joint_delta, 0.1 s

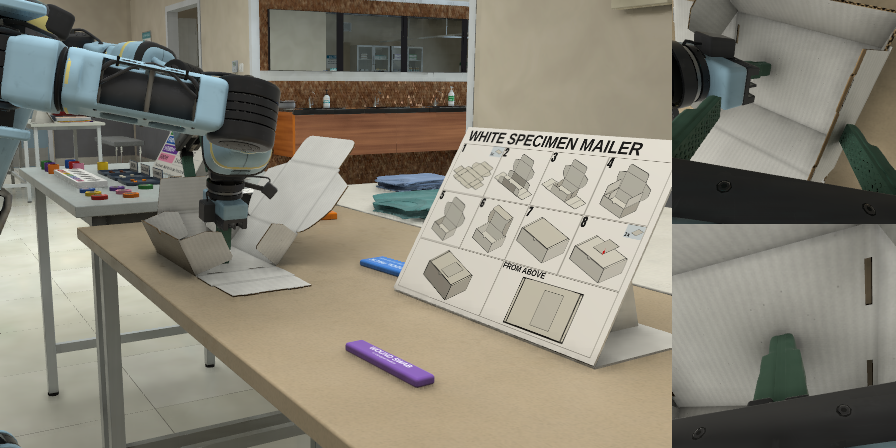R joints 104 24 -100 96 80 -68 79, 476 -42 15, 1 17 -99, -7 -98 -17, 0. L joints 125 35 -105 103 -70 58 -123, 485 66 159, -3 -42 -91, 7 91 -42, 109. Torso joints 424. Base. Camera -138 -1355 331, 54 82 -17, 83 -55 0

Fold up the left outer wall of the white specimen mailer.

R492496496491494508497500 L501508501501500504494499 B500500500
